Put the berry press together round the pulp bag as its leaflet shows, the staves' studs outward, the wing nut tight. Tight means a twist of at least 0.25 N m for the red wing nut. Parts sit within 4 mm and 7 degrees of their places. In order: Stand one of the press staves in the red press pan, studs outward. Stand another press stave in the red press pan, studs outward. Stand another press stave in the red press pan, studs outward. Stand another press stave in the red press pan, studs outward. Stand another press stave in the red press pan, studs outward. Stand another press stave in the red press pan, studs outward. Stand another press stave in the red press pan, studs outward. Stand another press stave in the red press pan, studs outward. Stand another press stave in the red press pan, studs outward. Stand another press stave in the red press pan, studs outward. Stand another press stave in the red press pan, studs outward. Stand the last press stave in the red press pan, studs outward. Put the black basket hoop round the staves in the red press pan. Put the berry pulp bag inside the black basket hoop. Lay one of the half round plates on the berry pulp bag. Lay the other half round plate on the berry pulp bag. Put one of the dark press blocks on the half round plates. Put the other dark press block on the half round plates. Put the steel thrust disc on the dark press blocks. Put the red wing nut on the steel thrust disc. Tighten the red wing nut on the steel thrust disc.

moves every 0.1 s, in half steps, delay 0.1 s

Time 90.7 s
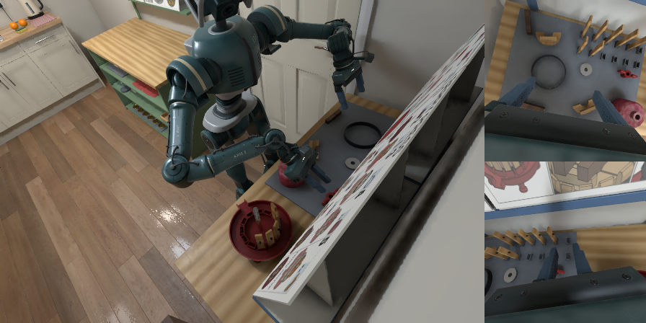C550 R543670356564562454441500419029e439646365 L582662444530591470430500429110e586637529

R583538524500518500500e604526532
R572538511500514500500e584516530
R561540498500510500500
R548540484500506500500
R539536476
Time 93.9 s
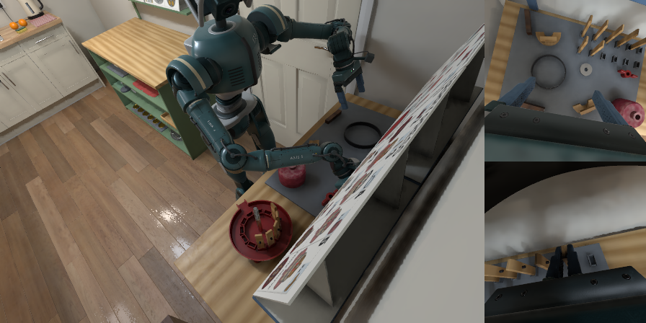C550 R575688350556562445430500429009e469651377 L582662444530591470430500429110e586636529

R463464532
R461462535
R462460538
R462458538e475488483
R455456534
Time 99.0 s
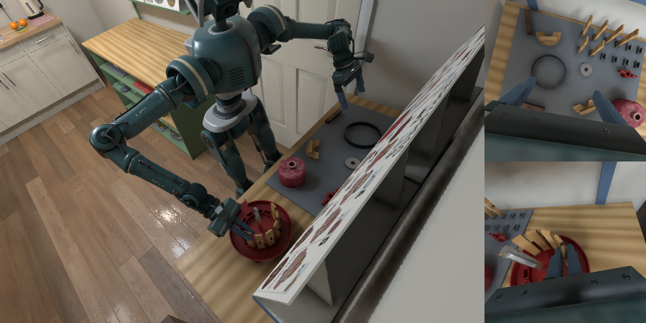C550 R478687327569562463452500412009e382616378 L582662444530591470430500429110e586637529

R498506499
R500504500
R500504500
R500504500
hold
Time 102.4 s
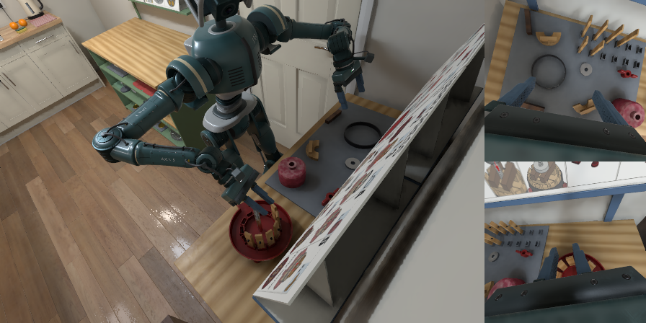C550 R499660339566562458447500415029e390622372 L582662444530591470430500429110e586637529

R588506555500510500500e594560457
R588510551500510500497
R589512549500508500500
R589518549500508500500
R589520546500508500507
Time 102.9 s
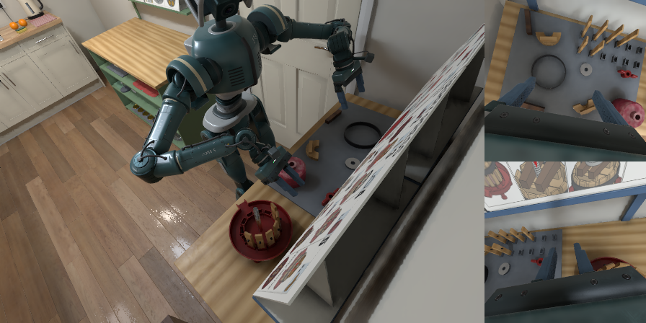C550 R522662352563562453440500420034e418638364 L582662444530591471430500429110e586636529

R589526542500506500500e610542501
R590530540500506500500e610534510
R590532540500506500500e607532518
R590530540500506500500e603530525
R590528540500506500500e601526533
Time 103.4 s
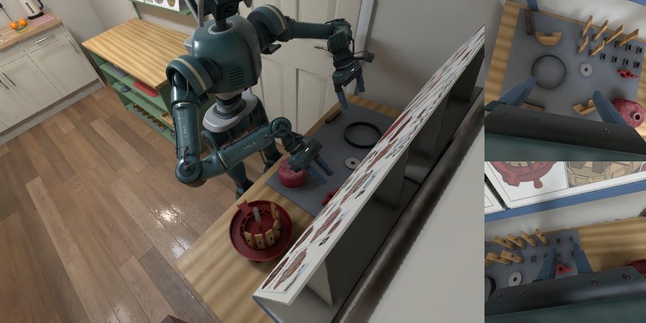C550 R546670363559562449435500424031e447648367 L582662444530591471430500429110e586637529

R588526539500506500500e596518537
R584530534500506500500e588514539
R581532523e577512539
R569534508500504500500e560508537
R558536492e545504530
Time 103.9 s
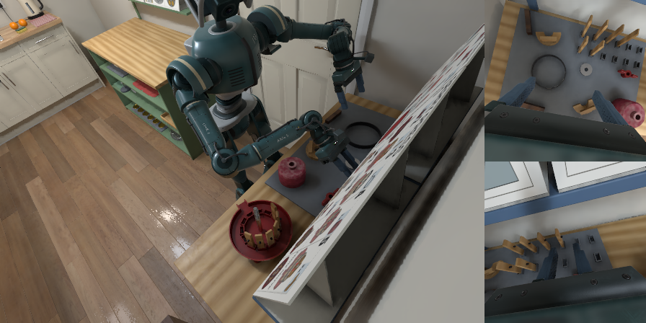C550 R569678372556562446431500428031e469652377 L582662444530591470430500429110e586637529

R546536480
R537536473
R531534470
R528536468
R529534470
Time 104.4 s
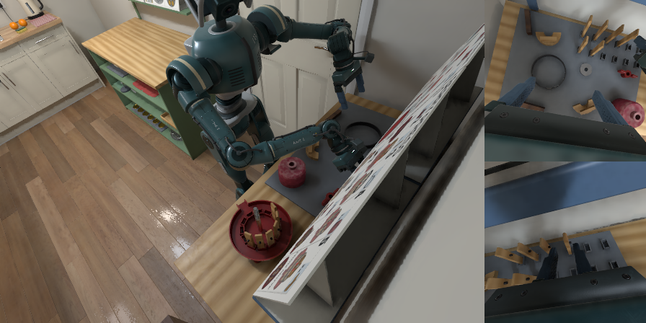C550 R580687366556562445430500429031e476652382 L582662444530591470430500429110e586637529

R530532469
R528528472
R524528474
R518522480
R511514488
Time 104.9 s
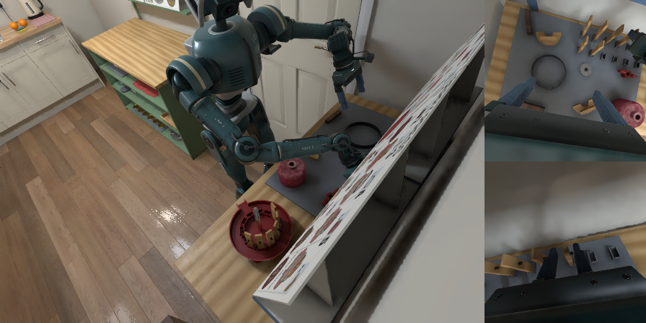C550 R587695359556562445430500429031e482652388 L582662444530591470430500429110e586637529

R504506493
R501502498
hold
hold
R500500500500500500470
hold
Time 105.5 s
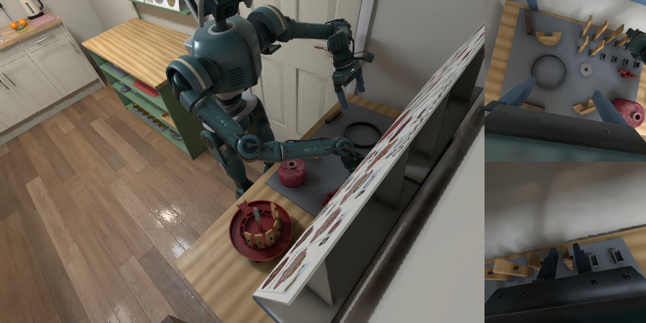C550 R588696357556562445430500428030e482652388 L582662444530591470430500429110e586637529

hold
hold
hold
hold
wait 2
R500494500
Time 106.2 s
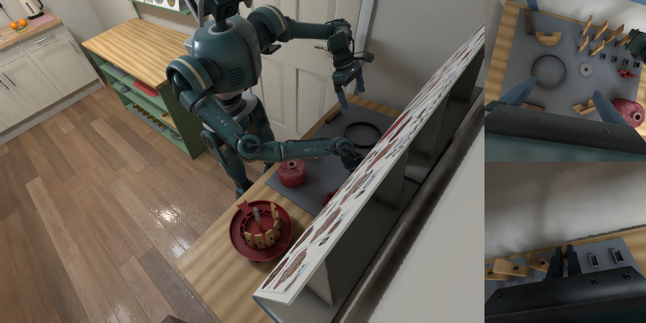C550 R588696357556562445430500428009e482652388 L582662444530591470430500429110e586637529

R501488503
R499482502
R499480502
R493476505e490490485
R485470514e484492479
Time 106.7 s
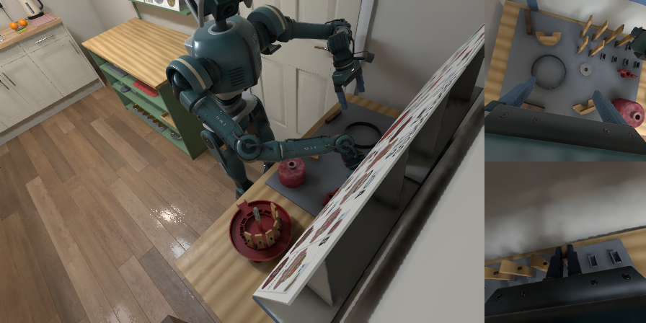C550 R587692358556562445430500428009e482651386 L582662444530591470430500429110e586637529

R475466523e476498477
R469466533e473502478
R465462537e473500478
R462458538e474498481
R460456537e476496482
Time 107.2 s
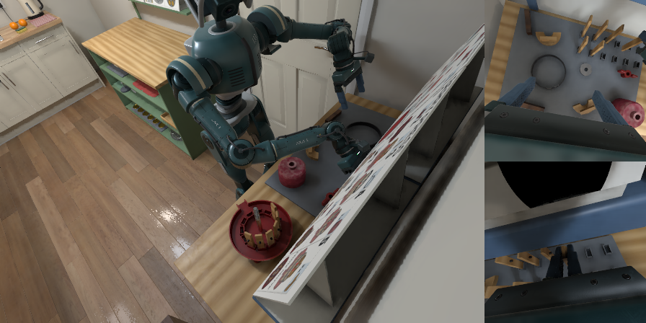C550 R579682366556562445430500428009e475650380 L582662444530591470430500429110e586637529

R460456537e478496483
R453454530e475494479
R446452522500502500500e470492476
R434450506e459490472
R426452492500502500500e447488467
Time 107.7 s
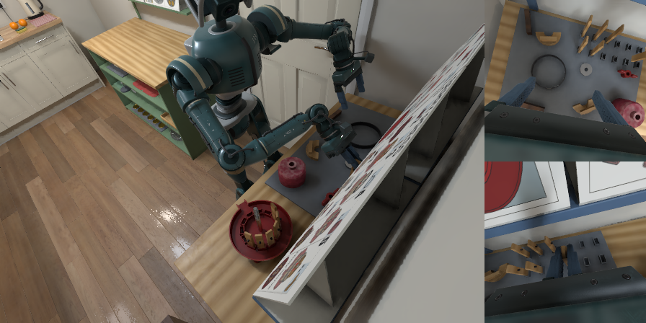C550 R565669373556562445430500429009e467649374 L582662444530591470430500429110e586636529

R416454477500504500500e436486463
R409456469e427484463
R408456463500504500500e420480466
R408458459e416476470
R408458459500504500500
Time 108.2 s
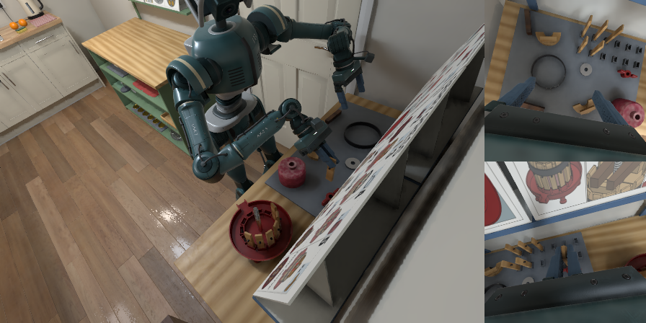C550 R542657366555561444428500430009e447644365 L582662444530591470430500429110e586636529

R409460462501504503500
R410458464501504503500
R409458462500504500500
R408462459500504500500
R408470456500506500500
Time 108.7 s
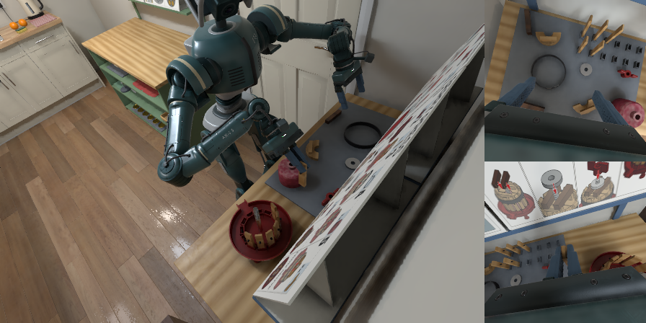C550 R518647356553562442426500433009e423636362 L582662444530591470430500429110e586636529

R406478455500506500500e387452516
R404486454500508500500
R401492455500508500500
R402498453500508500500
R403500452500510500500
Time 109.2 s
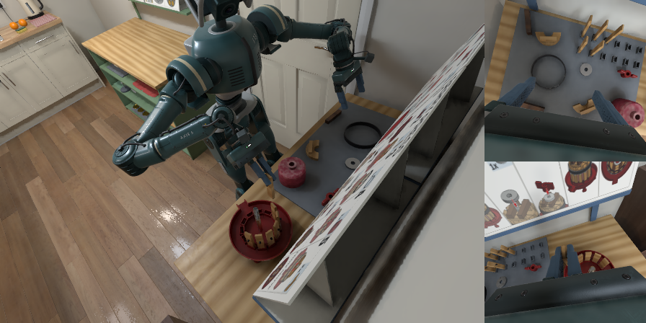C550 R493643344549562438422500438009e392622371 L582662444530591470429500429110e586636529

R406504451502510501500
R411514454502510501500
R422530460500508500500
R443556470500508500500
R466576478499506502500
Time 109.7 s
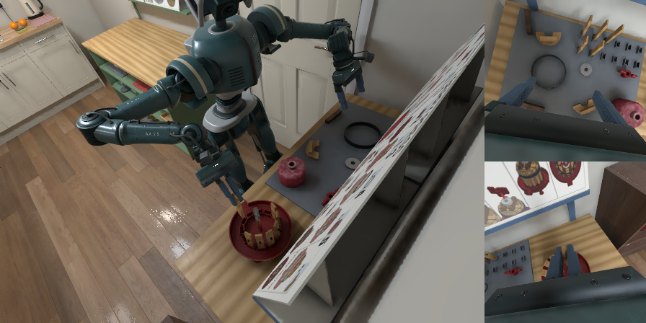C550 R472650333544562435417500444009e375605386 L582662444530591470430500429110e586636529

R486584488499504502500
R499580497500504500500
R503576502
R505572503500502500500
R503564502500502500500
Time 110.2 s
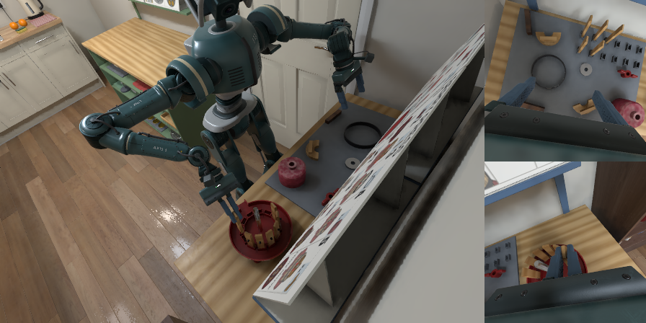C550 R471669332542562434415500447009e378609383 L582662444530591470430500429110e586636529

R502552501
R500540500
R500532500
R500526500
R500520500
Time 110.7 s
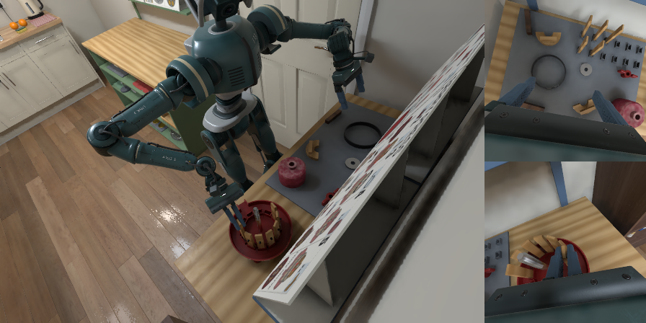C550 R471681332541562433415500447009e381615379 L582662444530591470430500429110e586636529

R500512500
hold
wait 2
R500500500
R498504499
R498508499
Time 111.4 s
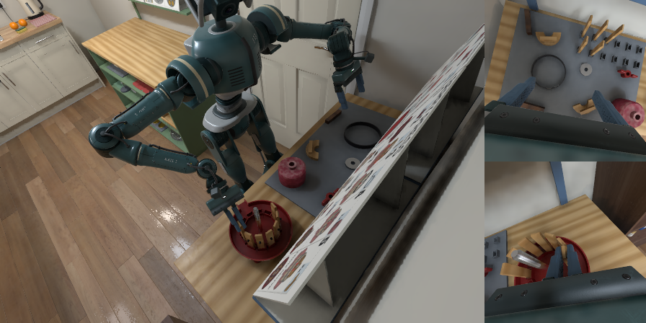C550 R471683332541562433415500447009e382615378 L582662444530591470430500429110e586636529

R498508499
R500508500
R500508500
R500510500
R498510499
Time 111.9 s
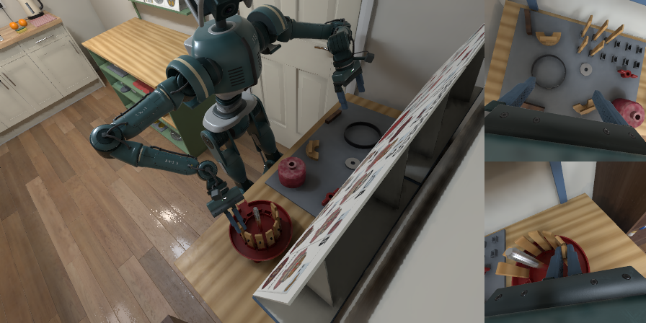C550 R471685332541562433415500447009e382616378 L582662444530591470430500429110e586636529

R497510501
R499508502
R500508500
R500508500
R500506500
